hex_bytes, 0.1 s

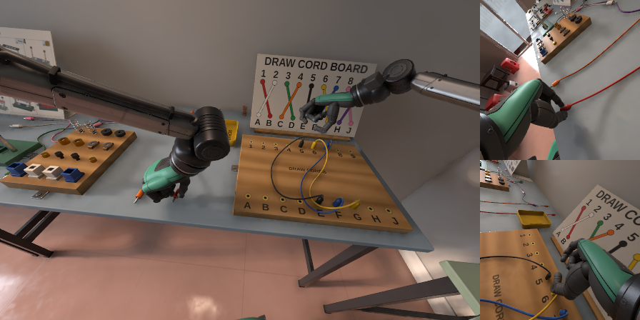R 236 266 441, -26 96 -9, -62 -10 78, 14, tips 18 27 106, 17 67 107, 6 44 74, -10 40 66, -22 39 59. L -137 333 225, 0 100 0, 99 0 -11, 0, tips 15 -35 124, 16 -58 126, 7 -44 64, -10 -41 57, -22 -41 52. Base. Camera 1162, 4 69 72, 100 -6 0

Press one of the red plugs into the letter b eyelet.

90282577D7AC77C75AD9E8008008008008008008008008008008008008008008007F47AD7627FF8038FEFFF800800800800800800800800800800800800800800800800800800
